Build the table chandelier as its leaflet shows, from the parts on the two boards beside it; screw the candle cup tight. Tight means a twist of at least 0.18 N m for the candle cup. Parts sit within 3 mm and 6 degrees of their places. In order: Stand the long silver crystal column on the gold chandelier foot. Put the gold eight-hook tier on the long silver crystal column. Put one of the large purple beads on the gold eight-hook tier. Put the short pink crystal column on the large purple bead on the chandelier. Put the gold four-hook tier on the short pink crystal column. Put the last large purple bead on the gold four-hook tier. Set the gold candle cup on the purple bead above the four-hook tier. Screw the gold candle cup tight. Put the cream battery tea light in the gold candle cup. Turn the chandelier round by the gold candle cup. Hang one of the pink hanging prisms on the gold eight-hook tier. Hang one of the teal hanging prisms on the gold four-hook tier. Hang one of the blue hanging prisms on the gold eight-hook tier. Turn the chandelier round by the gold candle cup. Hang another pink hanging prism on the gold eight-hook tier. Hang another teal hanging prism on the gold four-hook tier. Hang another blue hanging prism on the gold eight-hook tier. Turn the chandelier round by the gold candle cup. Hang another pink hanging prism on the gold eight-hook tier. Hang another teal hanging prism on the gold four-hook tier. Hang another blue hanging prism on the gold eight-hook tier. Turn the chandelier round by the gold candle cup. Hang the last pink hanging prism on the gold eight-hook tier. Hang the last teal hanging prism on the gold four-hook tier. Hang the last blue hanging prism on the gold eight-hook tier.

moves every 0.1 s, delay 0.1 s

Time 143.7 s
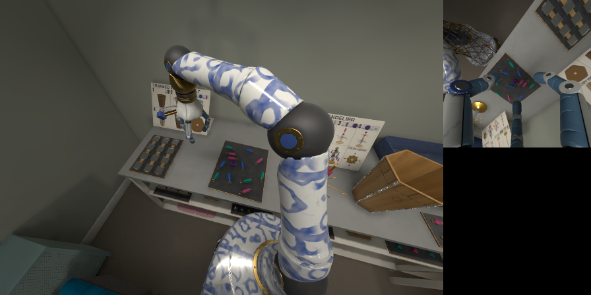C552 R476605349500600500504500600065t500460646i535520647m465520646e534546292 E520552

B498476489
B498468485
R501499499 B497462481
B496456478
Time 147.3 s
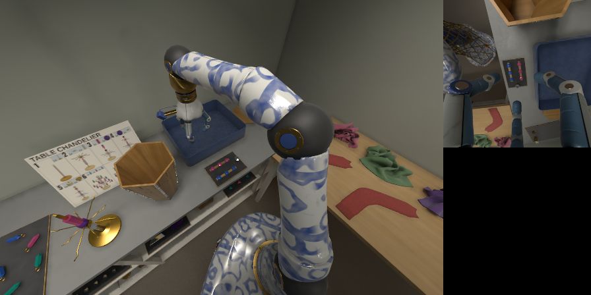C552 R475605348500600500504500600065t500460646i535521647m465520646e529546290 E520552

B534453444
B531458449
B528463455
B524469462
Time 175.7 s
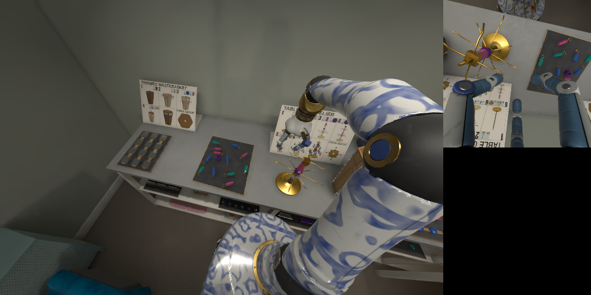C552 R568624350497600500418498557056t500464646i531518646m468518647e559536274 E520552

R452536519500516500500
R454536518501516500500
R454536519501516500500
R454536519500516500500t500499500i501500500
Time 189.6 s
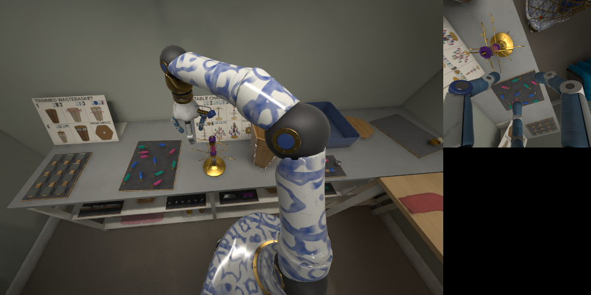C552 R473604348499600500424500435067t500459647i536521646m464521646e532547293 E520552

B499480487
B499489493
B501495496
B505496493
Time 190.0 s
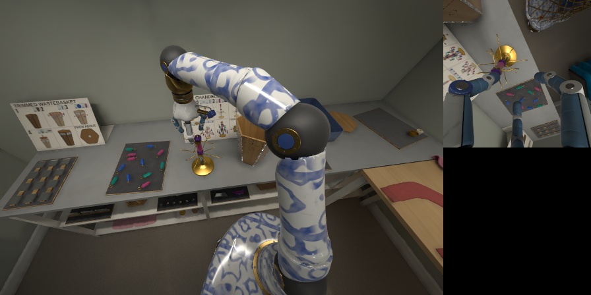C552 R473605348499600500424500435067t500459647i536521646m464521646e533547292 E520552

B510491487
B516485480
R502499500 B522480472
B526475465
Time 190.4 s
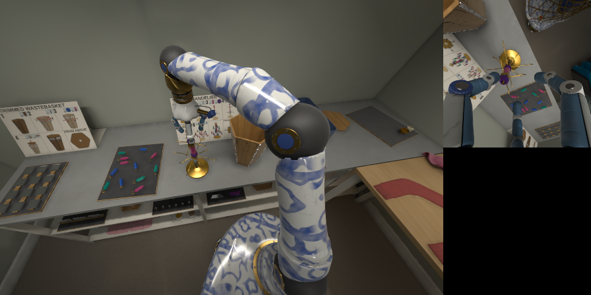C552 R473605348500600500424500435067t500459647i536521646m464521646e533547293 E520552

B529470460
B533466455
B537463450
B540460446
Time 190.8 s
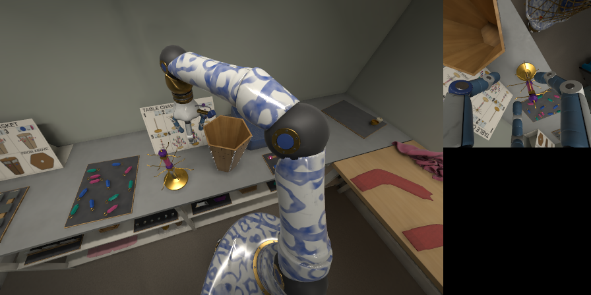C552 R473604348500600500424500435067t500459647i536521646m464521646e533547293 E520552

B542457442
B543455441
B545454439
B545454438
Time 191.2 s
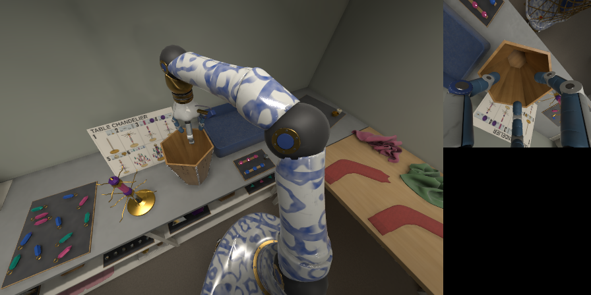C552 R473605348500600500424500435067t500459647i536521646m464521646e533547293 E520552

B544455440
B543456442
B541458444
B540460446
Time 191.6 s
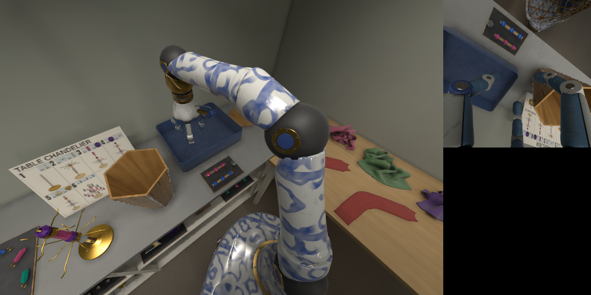C552 R473605348500600500424500435067t500459647i536521646m464521646e533547292 E520552

B537463450
B532467456
B529471462
B525476468
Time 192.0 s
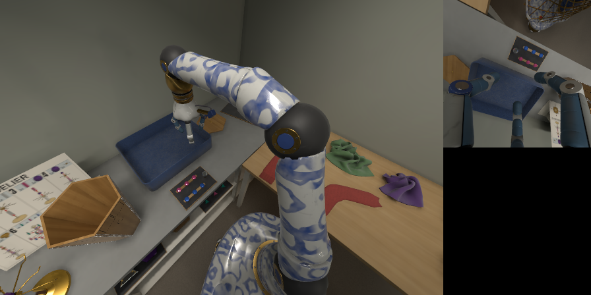C552 R473605348500600500424500435067t500459647i536521646m464521646e533547292 E520552

B520481474
B514487481
B508492489
B504497495
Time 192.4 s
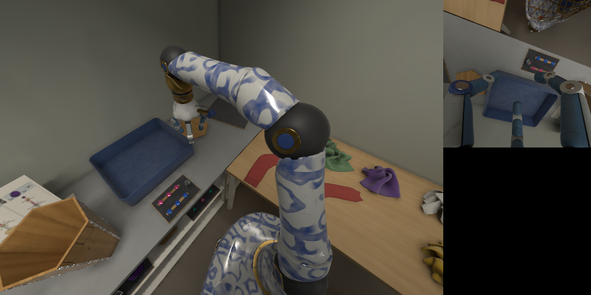C552 R473605348499600500424500435067t500459647i536521646m464521646e533547292 E520552

B504499498
B507500497
B513501494
B518501491
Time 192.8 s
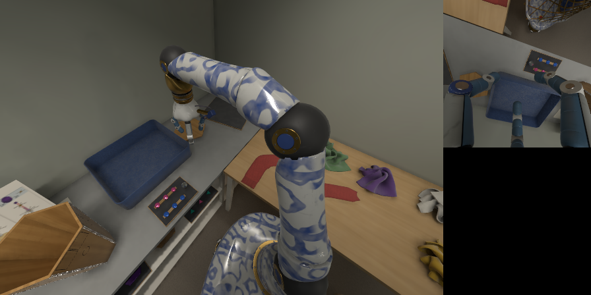C552 R473604348500600500424500435067t500459647i536521646m464521646e533547293 E520552

B523501489
B528501487
B532501485
B536501483
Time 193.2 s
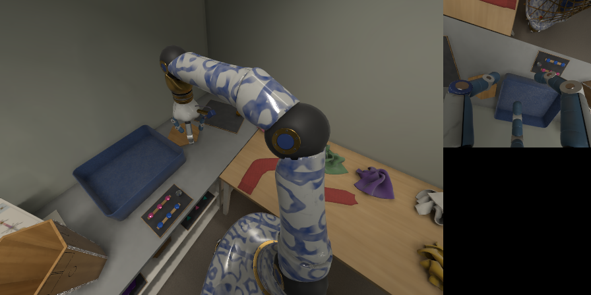C552 R473604348500600500424500435067t500459647i536521646m464521646e533547293 E520552

B539501481
B542501480
B544502479
B546502479
